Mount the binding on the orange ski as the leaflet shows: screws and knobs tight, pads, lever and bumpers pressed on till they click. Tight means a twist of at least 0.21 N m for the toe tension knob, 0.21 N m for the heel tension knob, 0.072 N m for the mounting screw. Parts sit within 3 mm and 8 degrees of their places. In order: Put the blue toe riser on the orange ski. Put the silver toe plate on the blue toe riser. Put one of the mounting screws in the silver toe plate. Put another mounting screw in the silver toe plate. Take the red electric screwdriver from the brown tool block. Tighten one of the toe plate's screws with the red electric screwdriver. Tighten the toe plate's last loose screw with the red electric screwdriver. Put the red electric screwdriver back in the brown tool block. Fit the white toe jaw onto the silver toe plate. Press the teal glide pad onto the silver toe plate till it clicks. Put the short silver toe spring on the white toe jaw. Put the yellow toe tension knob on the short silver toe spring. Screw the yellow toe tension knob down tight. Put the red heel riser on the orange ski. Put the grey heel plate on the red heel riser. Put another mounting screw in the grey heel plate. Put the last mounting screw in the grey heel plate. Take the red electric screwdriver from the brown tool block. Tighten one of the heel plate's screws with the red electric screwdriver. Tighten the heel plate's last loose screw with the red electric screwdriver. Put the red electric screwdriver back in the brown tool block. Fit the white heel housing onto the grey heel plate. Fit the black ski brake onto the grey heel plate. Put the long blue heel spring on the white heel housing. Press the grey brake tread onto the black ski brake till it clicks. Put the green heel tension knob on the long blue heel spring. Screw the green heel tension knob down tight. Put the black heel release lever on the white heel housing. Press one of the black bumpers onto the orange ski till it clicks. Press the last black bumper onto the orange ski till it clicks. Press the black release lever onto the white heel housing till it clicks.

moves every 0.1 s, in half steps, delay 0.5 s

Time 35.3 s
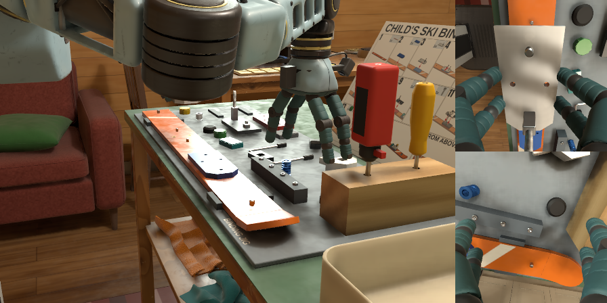C518 R532555435500600500557500418112t519434631i519566631m481566631r481434631e489509377 L477549510500600500594500534053t519533630i519464631m481464631r481533631e437496583

L511510485
L526520462
L548534431
L566544405
L579552386
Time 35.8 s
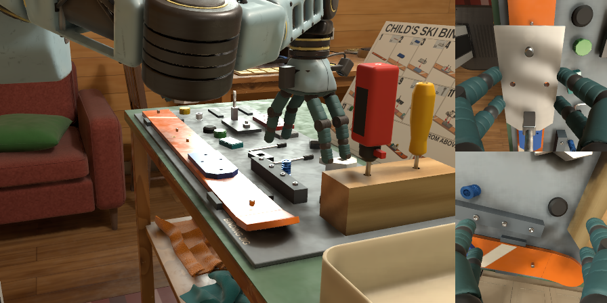C518 R531555436500600500557500418112t519434631i519566631m481566631r481434631e489509377 L477549511500600500594500534053t519533630i519464631m481464631r481533631e437496583

L583556377
L582558374
L579554378
L565546396
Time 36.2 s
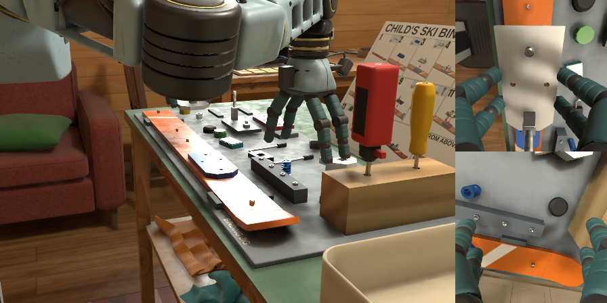C518 R531555436500600500557500418112t519434631i519566631m481566631r481434631e489509377 L482552504499600500594500534053t519533630i519464631m481464631r481533631e442497579

L549536421
L529522452
hold
hold
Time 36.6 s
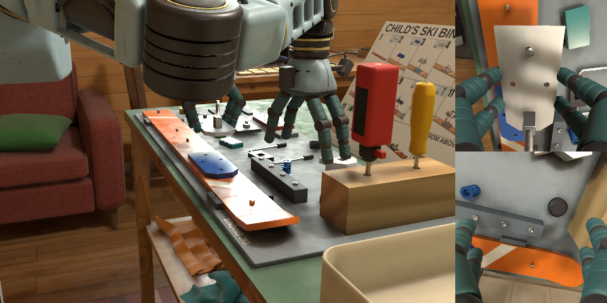C518 R532555436500600500557500418112t519434631i519566631m481566631r481434631e489509377 L495561485498600501594501534053t519533630i519464631m481464631r481533631e456501560

hold
hold
hold
hold
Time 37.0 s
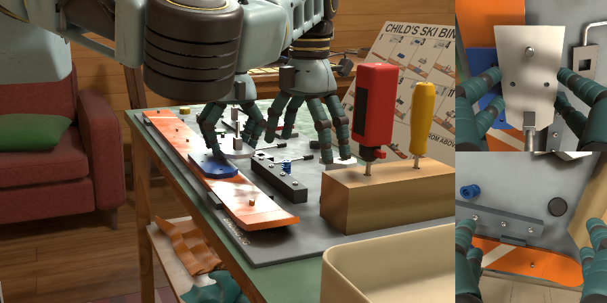C518 R532555436500600500557500418112t519434631i519566631m481566631r481434631e489509377 L503566472499600501594501534053t519533630i519464631m481464631r481533631e462504543

L495500503
hold
hold
L497500503
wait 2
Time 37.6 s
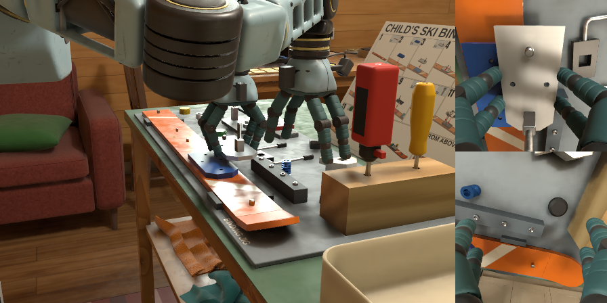C518 R532555436500600500557500418112t519434631i519566631m481566631r481434631e489509377 L504567472500600500594500534053t519533630i519464631m481464631r481533631e462504543

L479502487
L461506469498500501500
L446508456
L444508456
L459508469
L476510484
L487512496
L493514502
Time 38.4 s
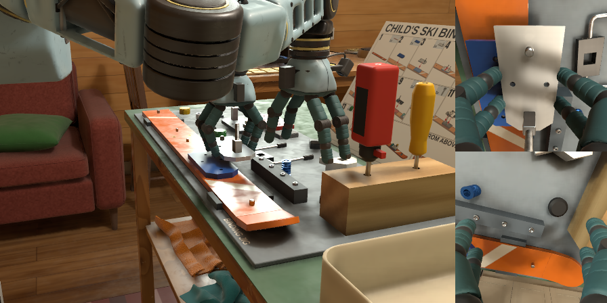C518 R532555436500600500557500418112t519434631i519566631m481566631r481434631e489509377 L502567470500600500594500534053t519533630i519464631m481464631r481533631e462504542

L495512503
L497510503
hold
hold
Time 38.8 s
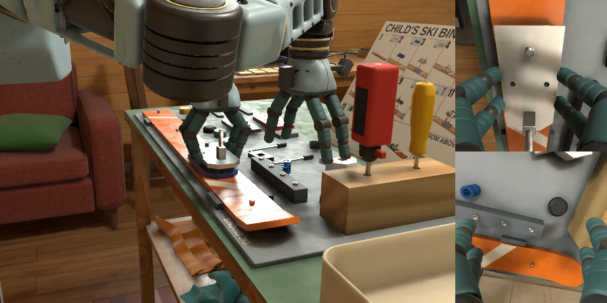C518 R531555436500600500557500418112t519434631i519566631m481566631r481434631e489509377 L495568464499600499594501534053t519533630i519464631m481464631r481533631e462505539

hold
hold
hold
hold
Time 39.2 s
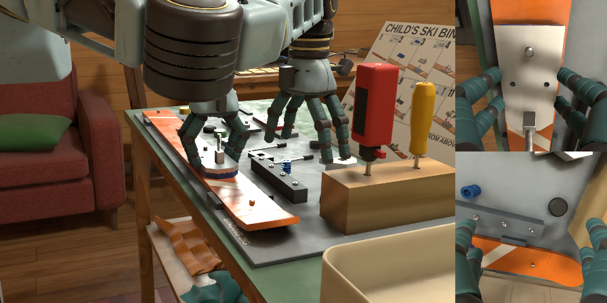C518 R532555436500600500557500418112t519434631i519566631m481566631r481434631e489509377 L495570464499600499594501534053t519533630i519464631m481464631r481533631e462506539

hold
hold
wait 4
R499504504t500512500i500488500m500488500r500512500 Lt500483497i500529493m500529493r500473493
R499508504 L496502505t500501500i500501500m500501500r500501500
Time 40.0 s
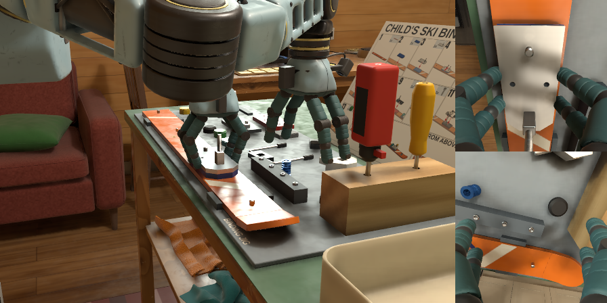C518 R531555436500600500557500418112t519434631i519566631m481566631r481434631e489509377 L495570464499600499594501534053t519533630i519464631m481464631r481533631e462506539

R499512504t500511500i500489500m500489500r500511500 Lt500502500i500498500m500498500r500502500
R499514504t500510499i500490499m500490499r500510499 Lt500504500i500496500m500496500r500504500
R499512504t500511499i500489500m500489500r500511500 Lt500508500i500492500m500492500r500509500
R497512503t500511494i500489496m500489496r500511496 L497498503t500509501i500492500m500492500r500509500
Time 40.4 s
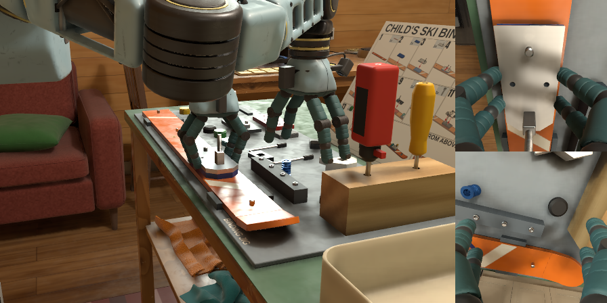C518 R531555436500600500557500418112t519436631i519564631m481564631r481436631e489509377 L495570464499600499594501534053t519533630i519463631m481464631r481533631e462506539

R497512503t500513486i500489489m500489489r500512489 L497486503t500506501i500496500m500496500r500506500
R498512501t500516483i500485485m500485485r500515485 L497470503i500501500m500500499
R499512502t500514486i500485484m500485484r500515484 L497460503i500502500m500502500
R499516504t500510490i500487487m500487487r500512487 L497460503
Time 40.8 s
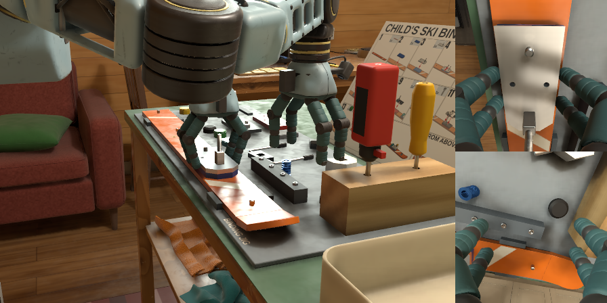C518 R532557436500600500557500418086t519450631i519552631m481552631r481448631e489509377 L495570464499600499594501534060t519536630i519460631m481460631r481536631e462506539

R499526504t500509494i500491490m500491490r500509490 L496470505
R497542503t500508497i500492494m500492494r500508494
R497560503t500510499i500492497m500492497r500509497
R497572503t500505500i500490499m500490499r500510499
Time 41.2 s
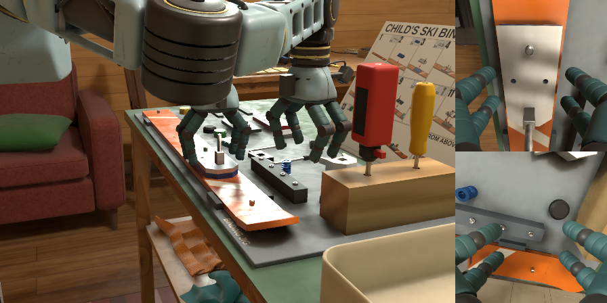C518 R532558436500600500557500418053t519468617i519536621m481536621r481464621e489510377 L495567464499600499594501534072t519544631i519456631m481456631r481543631e462505540

R497568503t500504500i500495500m500495500r500505500
R498558501t500501500 L497502503
R498538501t500504498i500497498m500497498r500503498
Rt500501500i500499500m500499500r500501500
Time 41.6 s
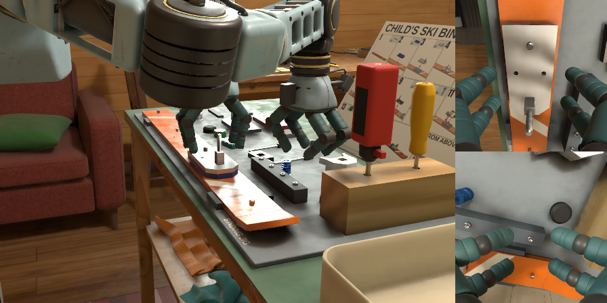C518 R532564436500600500557500418027t519480609i519523609m481523609r481477609e489511377 L495562464499600499594501534071t519543631i519456631m481457631r481543631e462503540

Rt500503499i500495498m500495498r500505498
Rt500499501i500499501m500499501r500501501
hold
Ri500501501m500501501r500499501
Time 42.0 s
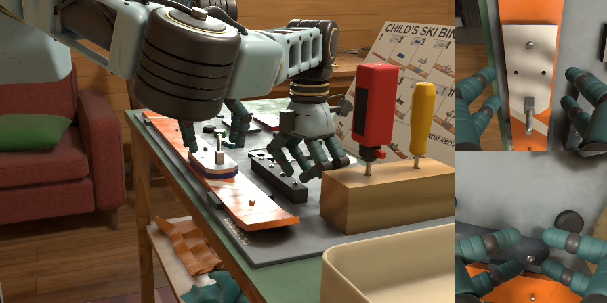C518 R532572436500600500557500418018t519484609i519518609m481518609r481482609e488514378 L495562464499600499594501534071t519543631i519456631m481457631r481543631e462503540

Rt500505500i500495500m500496500r500504500
Rt500505500i500495500m500495500r500505500
Rt500505500i500495500
Rt500505500i500495500m500495500r500505500
Rt500505500i500495500m500495500r500505500
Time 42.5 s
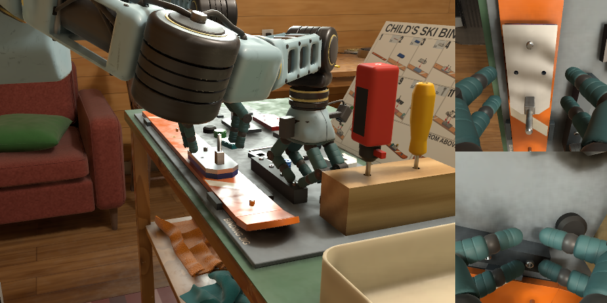C518 R532574436500600500557500418014t519485609i519515609m481515609r481485609e488514378 L495562464499600499594501534071t519543631i519456631m481457631r481543631e462503540

R497502503t500505500i500495500m500495500r500499500
Rt500500499i500500499m500499500r500501500
Rt500501498i500498498m500498498r500502498
Ri500497497m500498498r500504498
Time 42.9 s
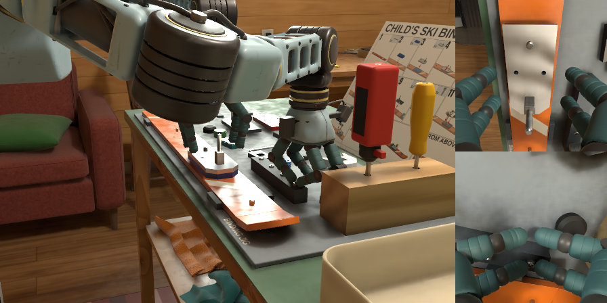C518 R532574436500600500557500418005t519490609i519511609m481511609r481489609e488514378 L495562464499600499594501534071t519543631i519456631m481457631r481543631e462503540

Rm500497498
Rt500502499r500504498
Ri500497498m500497498r500504498
Rm500496498
Rt500502499
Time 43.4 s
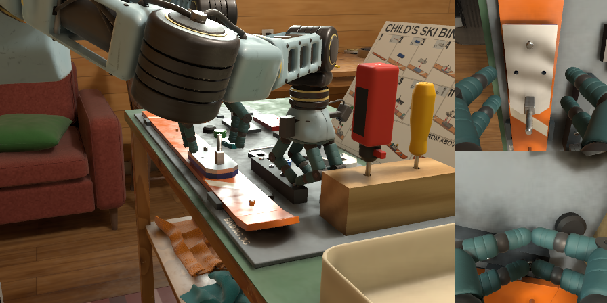C518 R532574436500600500557500418000t519493608i519507608m481507608r481491608e488514378 L495562464499600499594501534071t519543631i519456631m481457631r481543631e462503540

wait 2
R497496503 L488494526t500489500i500511500m500512500r500488500
R495488503 L477488554
R497480503 L464476591t500489500i500511500m500511500r500488500
R496474505 L452468623t500499500i500502500m500501500r500498500
R496472505 L445462646t500490498i500515497m500514497r500486497
R497470503 L440460657502500501500t500496500i500505500m500504500r500496500
R497472503 L439460659t500489498i500516497m500516497r500484497
R494472505 L441460653t500500501i500499501m500498501r500502501
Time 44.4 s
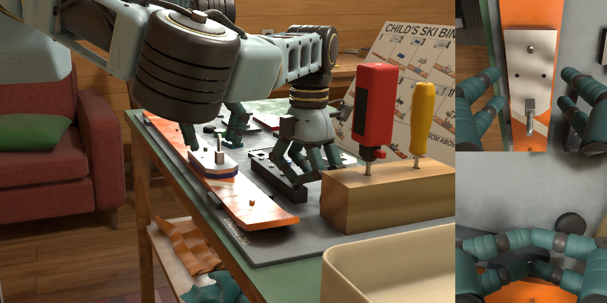C518 R532573436500600500557500418000t519494608i519506608m481507608r481492608e488514377 L493561468499600499594501534054t519534631i519464631m481466631r481534631e461502547

R481468513499504502500 L450466631
R465464527500506500500 L459474600t500504501i500494501m500494501
R437456550500512500500 L474486565
R412448569499516502500
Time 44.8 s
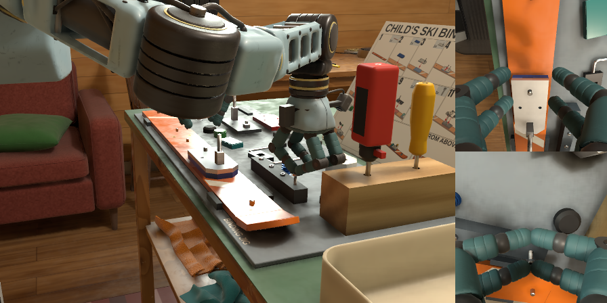C518 R532569436501600500557500418000t519494608i519506608m481507608r481492608e488513377 L487556486500600499594500534038t519528630i519473630m481474630r481526630e454500563

R393442584499520502500
R382438594499522502500 L497502510502500501500
R377438596499524502500e520492525
R377446596499524502500e525482535 L496502505
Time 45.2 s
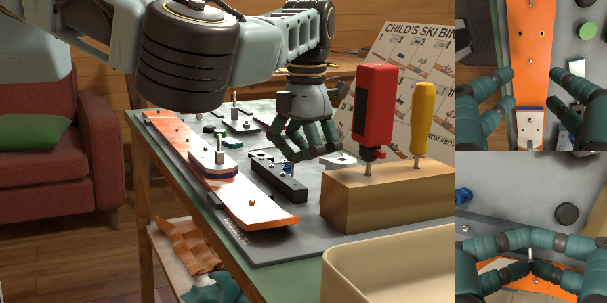C518 R530564437500600500556500417000t519494608i519506608m481507608r481492609e488512377 L479550506501600499594500534037t519527631i519474631m481473631r481526631e440497580

R388474587499522502500e521482527
R404510573501518502500e511486518
R432548552501512504500e497500495
R457574533
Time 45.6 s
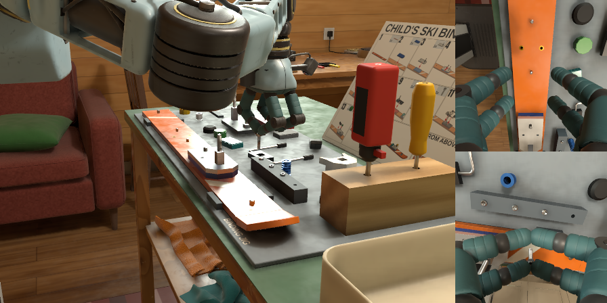C518 R516555448501600500548500412000t519494608i519506608m481507608r481492609e491512382 L477549510500600500594500534040t519528631i519472631m481472631r481528631e437497583

R478580518501504502500
R489576509
R494554505
R497530503500500500500
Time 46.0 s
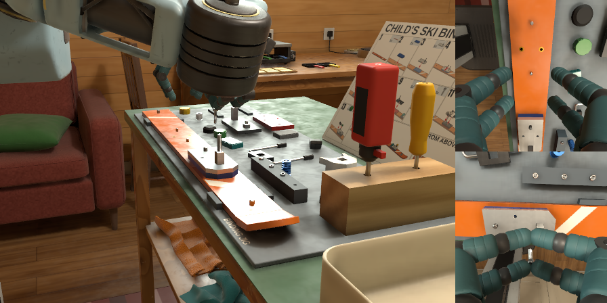C518 R499549462502600500537499407000t519494608i519506608m481507608r481492608e497511393 L477549510500600500594500534040t519528631i519472631m481472631r481528631e437496583

hold
hold
hold
hold
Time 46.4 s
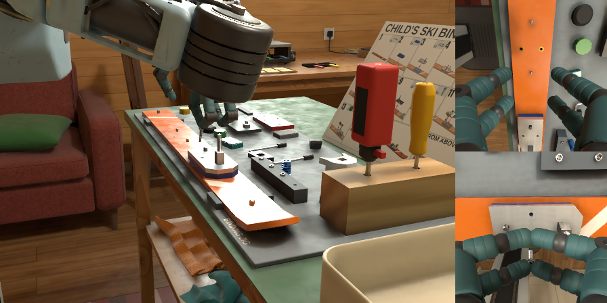C518 R494560465500600500534500406000t519494608i519506608m481507608r481492608e497514396 L477549510500600500594500534040t519528631i519472631m481472631r481528631e437496583

hold
hold
L498502506
hold
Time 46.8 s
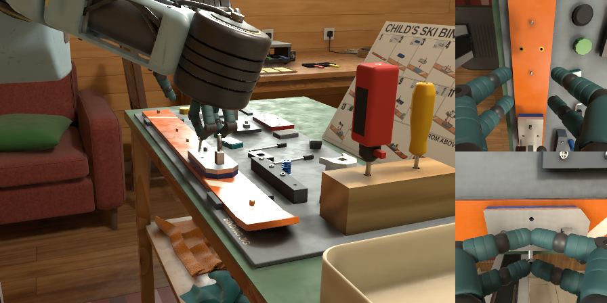C518 R494564465500600500534500406000t519494608i519506608m481507609r481492609e497515395 L477549510500600500594500534040t519528631i519472631m481472631r481528631e437496583

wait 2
R503504503
R507504504
R507508504
R505510504
R501514504
R499514504
R497516503
R495516503
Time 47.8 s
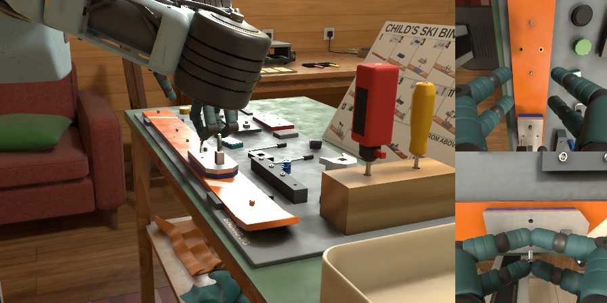C518 R495564465500600500534500406000t519494608i519506608m481507609r481492609e497515395 L477549511500600500594500534040t519528631i519472631m481472631r481528631e437496583

L499504504
hold
hold
hold
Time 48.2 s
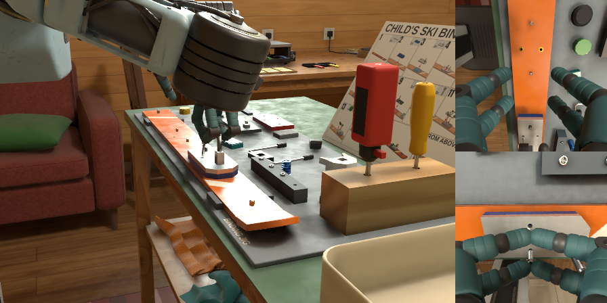C518 R495566466500600500534500406000t519494608i519506608m481507609r481492609e496516395 L477549511500600500594500534040t519528631i519472631m481472631r481528631e437496583

R495508503
R491514501
R491514501
hold
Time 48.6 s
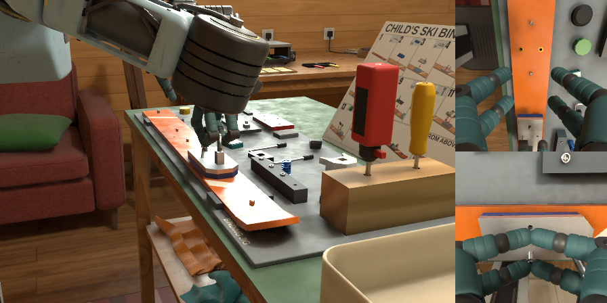C518 R495567465500600500534500406000t519494608i519506608m481507609r481492609e496517395 L477549511500600500594500534040t519528631i519472631m481472631r481528631e437496583

hold
hold
hold
R497512503
R497518503
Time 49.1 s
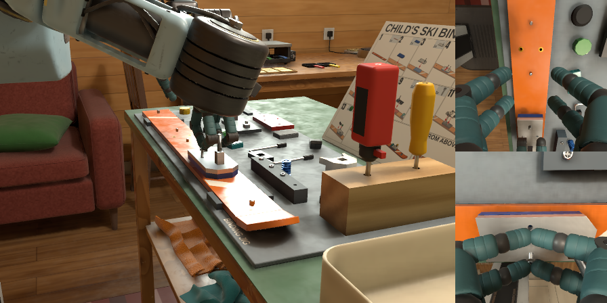C518 R494569465500600500534500406000t519494608i519506608m481507609r481492609e496517395 L477549511500600500594500534040t519528631i519472631m481472631r481528631e437496583

R497518503
hold
Rt500502499i500496498r500505498
hold
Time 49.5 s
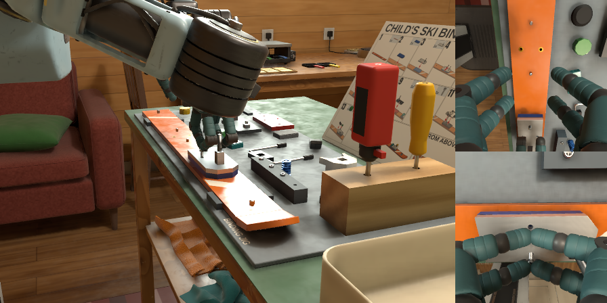C518 R494569465500600500534500406000t519494608i519506608m481507609r481492609e496517395 L477549511500600500594500534040t519528631i519472631m481472631r481528631e437496583

hold
Ri500498498m500497498r500504497
R499502502t500498499i500501499m500501499r500500498
Rt500494501i500505501m500504501r500496500
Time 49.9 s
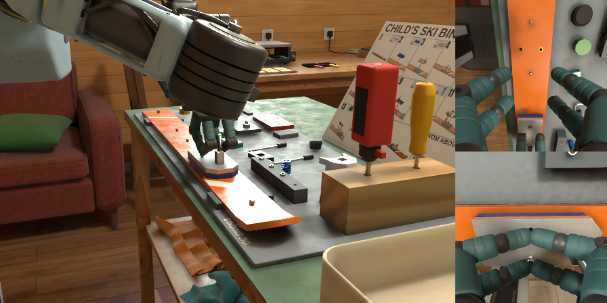C518 R494571465500600500534500406000t519494608i519506608m481507608r481492609e495518395 L477549511500600500594500534040t519528631i519472631m481472631r481528631e437496583

Rt500493501i500506501m500506501r500495500
Rr500495501
R497496503
R497480503i500502500r500499500
R499456504
R504426501
R514408496t500498500i500503500m500502500r500498500
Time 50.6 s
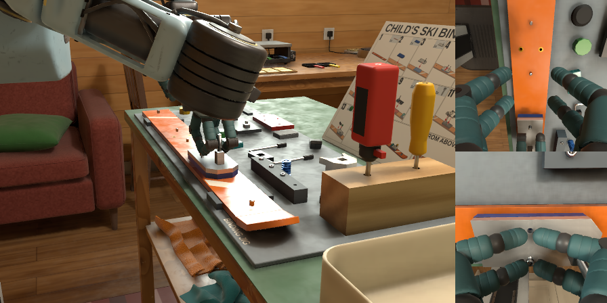C518 R494571465500600500534500406006t519488609i519510609m481511609r481489609e495518395 L477549511500600500594500534040t519528631i519472631m481472631r481528631e437496583

R545426476
R580460457m500502500
R608496441
R621520432
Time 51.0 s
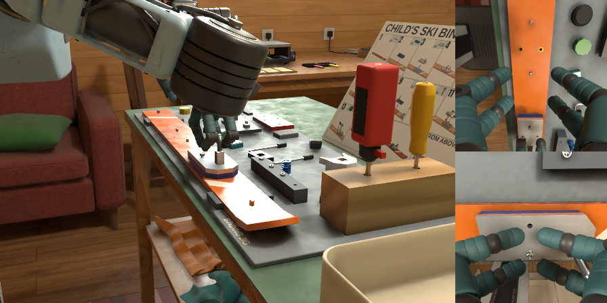C518 R494565465500600500534500406010t519487609i519513609m481513609r481487609e496516395 L477549511500600500594500534040t519528631i519472631m481472631r481528631e437496583

R624530429
R619532432
R599528442
R576524456
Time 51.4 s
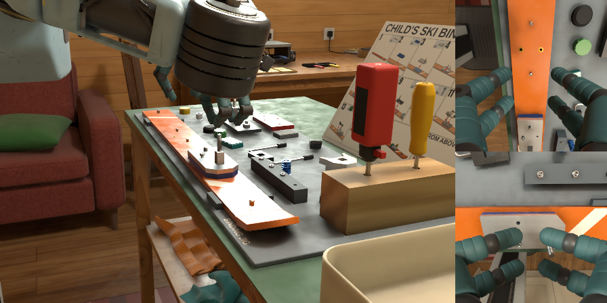C518 R502556461500600500534500406015t519485609i519515609m481515609r481485609e497512392 L477549511500600500594500534040t519528631i519472631m481472631r481528631e437496583

R546516474
hold
hold
hold
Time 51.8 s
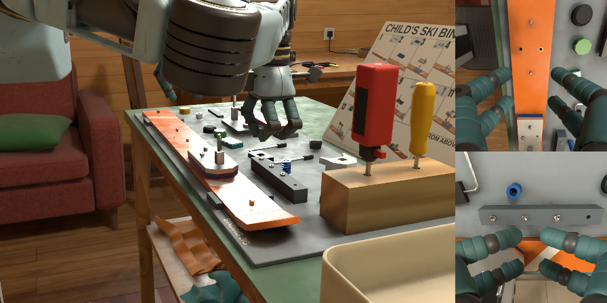C518 R523561449499600500534500406015t519485609i519516609m481515609r481485609e493509383 L477549511500600500594500534040t519528631i519472631m481472631r481528631e437496583

hold
R499518502
R499534502
R498548501
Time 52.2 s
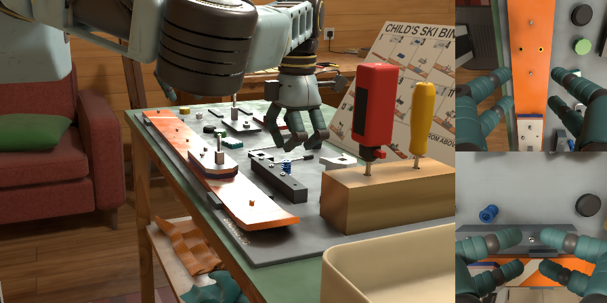C518 R528562445500600500534500406015t519485609i519516609m481515609r481485609e493509382 L477549511500600500594500534040t519528631i519472631m481472631r481528631e437496583

R497554503
R497552503
R497546503
hold
R495516503
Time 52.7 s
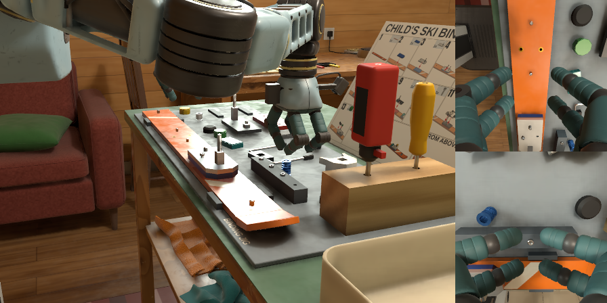C518 R529564445500600500534500406015t519485609i519516609m481515609r481485609e492509382 L477549511500600500594500534040t519528631i519472631m481472631r481528631e437496583

hold
R497504503
hold
hold
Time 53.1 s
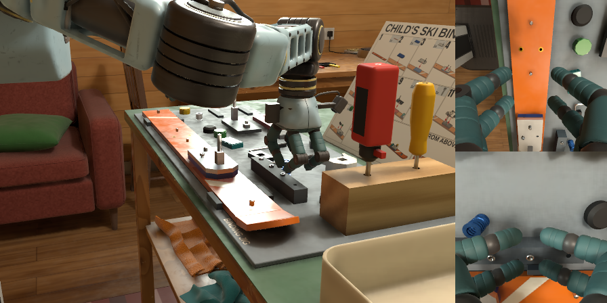C518 R529572445500600500534500406015t519485609i519516609m481515609r481485609e492512383 L477549511500600500594500534040t519528631i519472631m481472631r481528631e437496583

Rt500505500i500495500m500495500r500505500
hold
Rt500505500i500495500
Rt500505500i500495500m500495500r500505500
Rt500505500i500495500m500495501r500505501
